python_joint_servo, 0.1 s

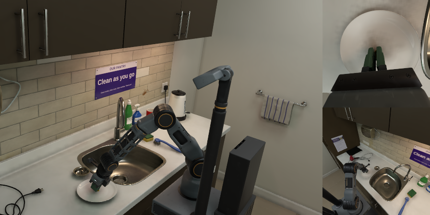R joints -42 33 109 -35 23 65, 455 301 932, 38 5 -92, 14 -99 1, 7. Torso joints 542. Camera -461 1254 1888, 49 -80 -36, -82 -56 11
arm.servo_j([-0.735, 0.570, 1.910, -0.615, 0.398, 1.136])
arm.gripper.move(0.007)
torso.move(0.542)

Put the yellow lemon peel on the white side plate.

arm.servo_j([-0.734, 0.585, 1.913, -0.643, 0.377, 1.164])
arm.gripper.move(0.028)
